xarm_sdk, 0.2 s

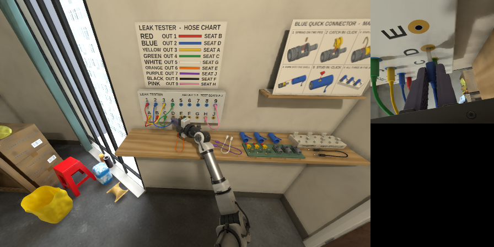R 896 30 980, 76 65 1, 1 0 -100, 13. Base. Camera 259 -5 1365, 84 -5 -54, -6 -100 0
arm.set_servo_cartesian([895.8, 29.7, 980.0, -89.7, -0.2, -49.5])
arm.set_gripper_position(97)
base.move(0.0, 0.0, 0.0)

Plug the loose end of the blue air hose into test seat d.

arm.set_servo_cartesian([911.5, 27.9, 979.9, -89.7, -0.2, -49.5])
arm.set_gripper_position(2)
base.move(0.2, 0.0, 0.0)
